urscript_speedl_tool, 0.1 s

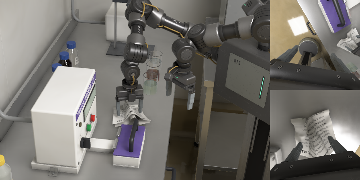R 2 1099 1660, 0 100 0, 97 0 24, 88. L 193 915 1473, 0 100 0, -60 0 80, 110. Camera 1135, 1 51 86, 100 -3 0

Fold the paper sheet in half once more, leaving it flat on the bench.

speedl(in_tool([-0.003, -0.003, 0.069, 0.00, 0.00, 0.00]), a=5) # right
rq_move(53) # right
speedl(in_tool([0.001, 0.000, 0.000, 0.00, 0.00, 0.00]), a=5) # left
rq_move(0) # left
